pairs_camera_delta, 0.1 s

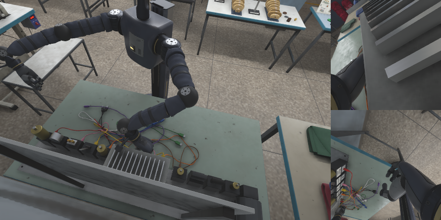R -717 -128 905, 83 56 8, -36 41 84, 10, tips 18 29 107, 18 65 108, 6 43 74, -10 41 66, -22 40 59. L -110 249 828, -11 71 69, -96 -26 12, 0, tips 17 -37 106, 18 -57 108, 6 -45 62, -10 -42 56, -22 -41 51. Base. Camera 862, 5 -57 -82

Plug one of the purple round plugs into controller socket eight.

R: position x=+0 y=+1 z=+0 grip=+1 thumb thumb_x=+0 thumb_y=+0 thumb_z=-1 index index_x=+0 index_y=+1 index_z=+0 middle middle_x=+0 middle_y=+0 middle_z=+0 ring ring_x=+0 ring_y=+0 ring_z=+0 little little_x=+0 little_y=+0 little_z=+0 | L: position x=+0 y=-3 z=+3 rotation rx=+0.3 ry=+0.2 rz=+0.1 thumb thumb_x=+3 thumb_y=-17 thumb_z=-11 index index_x=+4 index_y=+17 index_z=-12 middle middle_x=+0 middle_y=+1 middle_z=+1 ring ring_x=+0 ring_y=+1 ring_z=+1 little little_x=+1 little_y=+0 little_z=+0 | base forward=+0 left=+0 turn_left=+0.0
